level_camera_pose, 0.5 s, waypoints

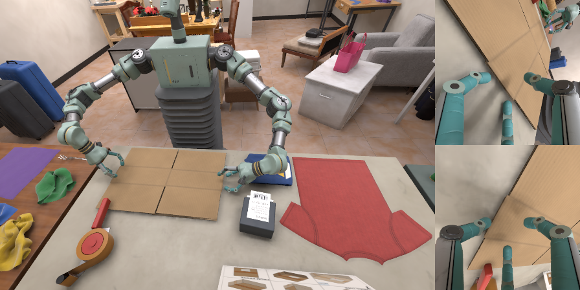R -546 714 573, 37 93 -5, 92 -37 -13, 63, tips 0 -40 147, 34 20 146, -34 20 146. L -15 732 508, -84 53 11, -53 -85 7, 64, tips 0 40 147, 35 -20 146, -34 -20 147. Base. Camera 1561, -5 71 70, 100 7 0
R363678393537593495592463487063t500500500i500500500m500500500 L496683377416553511447415507064t500500500i500500500m500500500 B500500500

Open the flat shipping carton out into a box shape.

R363682393537593495592463487063
